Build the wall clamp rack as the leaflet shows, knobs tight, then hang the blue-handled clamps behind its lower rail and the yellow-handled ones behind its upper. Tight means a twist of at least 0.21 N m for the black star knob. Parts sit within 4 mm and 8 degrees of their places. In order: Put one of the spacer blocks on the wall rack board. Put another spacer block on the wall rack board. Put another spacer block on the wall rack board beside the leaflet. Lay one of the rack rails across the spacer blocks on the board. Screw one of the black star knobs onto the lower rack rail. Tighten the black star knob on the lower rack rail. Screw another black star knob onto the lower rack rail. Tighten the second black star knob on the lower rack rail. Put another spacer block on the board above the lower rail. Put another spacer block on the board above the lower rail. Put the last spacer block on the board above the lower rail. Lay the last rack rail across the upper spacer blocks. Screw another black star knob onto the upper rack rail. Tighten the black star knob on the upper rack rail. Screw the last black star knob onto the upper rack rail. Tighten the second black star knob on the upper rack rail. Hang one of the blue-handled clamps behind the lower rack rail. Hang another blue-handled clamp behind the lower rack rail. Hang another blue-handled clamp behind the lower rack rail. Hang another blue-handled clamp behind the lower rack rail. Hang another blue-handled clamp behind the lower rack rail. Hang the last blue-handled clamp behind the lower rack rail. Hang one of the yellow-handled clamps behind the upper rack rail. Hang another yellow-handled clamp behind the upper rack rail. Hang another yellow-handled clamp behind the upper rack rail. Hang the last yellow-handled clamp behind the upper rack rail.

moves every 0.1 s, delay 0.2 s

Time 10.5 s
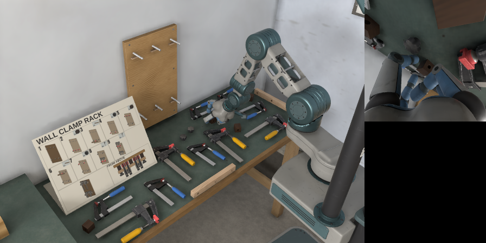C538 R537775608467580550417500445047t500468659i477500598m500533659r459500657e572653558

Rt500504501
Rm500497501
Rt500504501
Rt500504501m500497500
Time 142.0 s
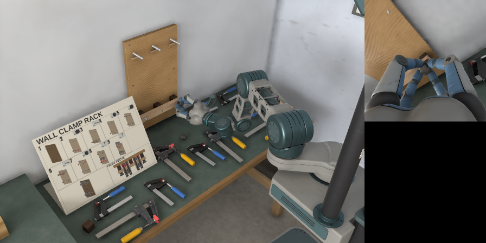C538 R500750603434507574508600498023t500479657i521500656m500522657r479500657e564688546

Ri487503494m498481490r519503490
Ri487503494m498481490r520503489
Ri487503494m498481490r520503489
Ri487503494m498481490r520503490
Ri487503494m498481490r519503490
Rt500503499i494502498m499490496r510502496
R501499500t500499500i500500499m500499500r500500499
Rt500498500i502500500m500502500r498500500
Rt500496500i504500500m500504500r496500500
Rt500490500i510500500m500509499r492500499
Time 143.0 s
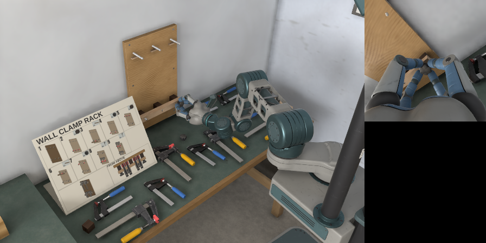C538 R500750603434506575506600497026t500478657i522500656m500523657r477500657e564688546

Ri508500501m500510500r490500500
Rt500494501i506500501m500506500r493500500
Ri503500501r497500501
R503499496t500499500
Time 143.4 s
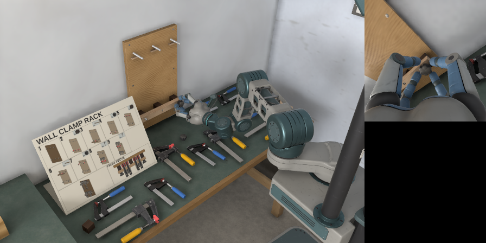C538 R500750603434506575505600496044t500469657i530500657m500532657r469500657e564688546

R508499491t500499500e508500487
R511498486499499497500e509491485
R511498484497498491500
R509498486496498486500
